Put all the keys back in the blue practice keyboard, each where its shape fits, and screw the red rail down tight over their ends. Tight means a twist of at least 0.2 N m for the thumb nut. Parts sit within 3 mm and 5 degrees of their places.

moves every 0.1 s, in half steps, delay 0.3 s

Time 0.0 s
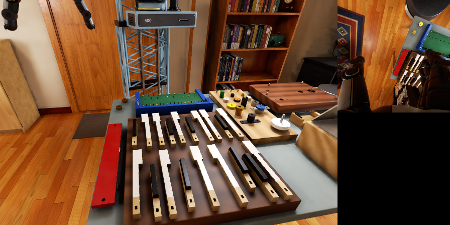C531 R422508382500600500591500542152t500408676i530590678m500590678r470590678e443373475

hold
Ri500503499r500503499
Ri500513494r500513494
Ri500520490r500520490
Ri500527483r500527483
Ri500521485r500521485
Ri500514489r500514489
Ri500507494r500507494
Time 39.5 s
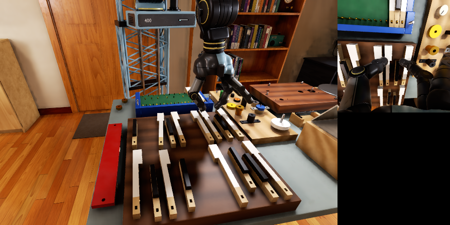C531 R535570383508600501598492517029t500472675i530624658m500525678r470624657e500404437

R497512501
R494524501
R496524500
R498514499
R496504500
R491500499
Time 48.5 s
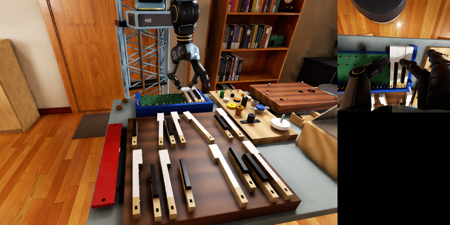C531 R518571435507600504598493517028t500474675i530597675m500525678r470597675e498389449

R475502388i500510492r500507493
R476500387498500499500i500505496
R475500388i500503497m500501500r500503497e472530469
R475500388r500503497e477532469
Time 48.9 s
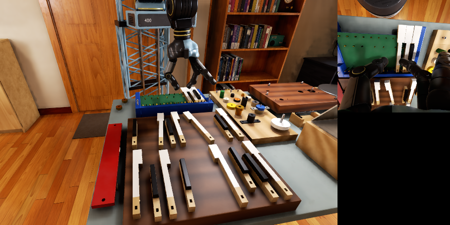C531 R513567414507600503598493517029t500473676i530620661m500525678r470619662e487391446

R477502392498500499500i500502498r500503497e478534468
R478504402497502498500i500504496r500504497
R483514431i500504496
R491522464497500501500
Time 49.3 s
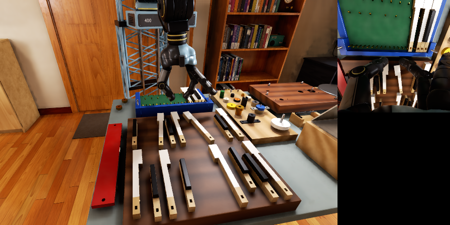C531 R509567393507600503598492517029t500473676i530622659m500525678r470617663e482396441

R498516487r500505496
Ri500504496r500505496
hold
hold
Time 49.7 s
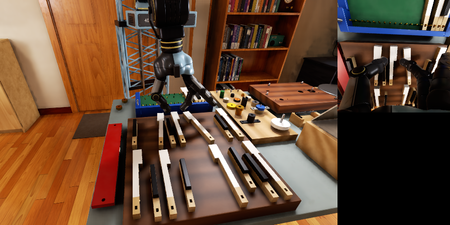C531 R505569378508600502598492517030t500473676i530622659m500526678r470620661e479403435

R500500500r500502498
hold
hold
R500508500
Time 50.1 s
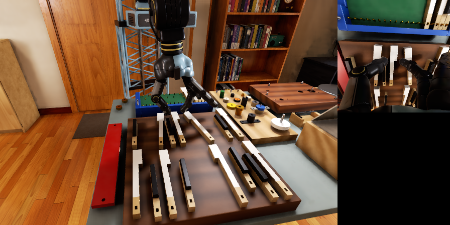C531 R505570378508600501598492517030t500473676i530622660m500526678r470623659e480403434

R499516502r500503497
R499520502
R497518501
R500518500
R500516500
R503508499
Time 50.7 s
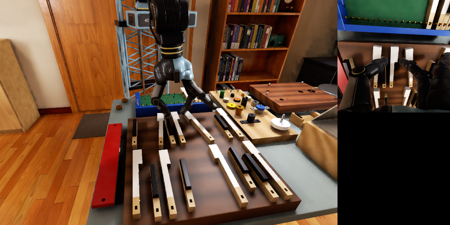C531 R505573378508600501598492517030t500473676i530622660m500526678r470623659e480406432

R506500501
R508500502
R506502501
R503504499
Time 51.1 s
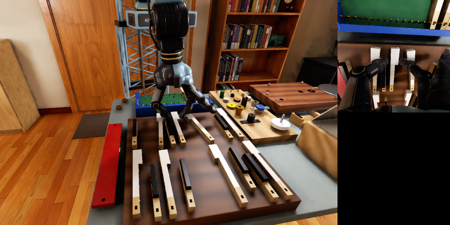C531 R505576378508600502598492517030t500473676i530622660m500526678r470622659e480407431

R498504499
R496506500
R496508500
hold
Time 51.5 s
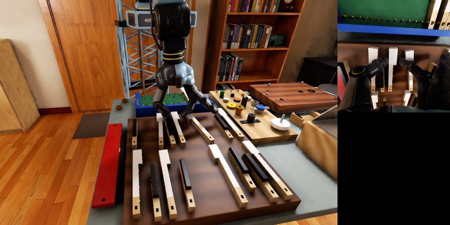C531 R506576378508600501598492517029t500473676i530622660m500525678r470622659e481407431

hold
Rt500501501i500503497m500498500r500502498
Rt500504501m500495500
hold
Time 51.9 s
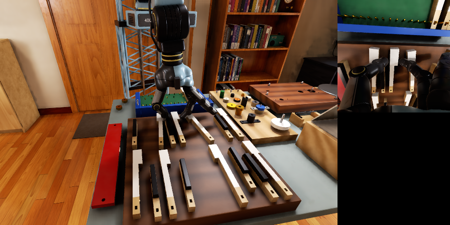C531 R505577378508600501598492517029t500473675i530622660m500525678r470622659e481408431

Rt500505500m500495500
Rt500503500m500499500
Rt500505498i500503497m500494498r500502498
Rt500509497i500499500m500486495r500499501
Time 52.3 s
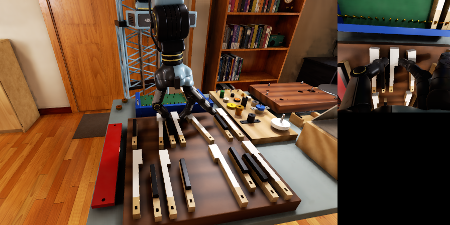C531 R505577378507600501598493517023t500475676i530621660m500522678r470621660e481408431

Rt500514495i500495504m500479492r500495504
R500500500i500494505m500481492r500493506
R500488500t500514495i500495504m500481492r500492506
R501472503i500496503r500492506
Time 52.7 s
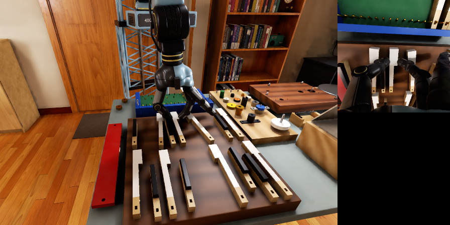C531 R505577378507600501598493517018t500478676i530618663m500519678r470620661e481408431

R501448510r500493505
R504436521i500497502
R507450554r500498501
R510474583
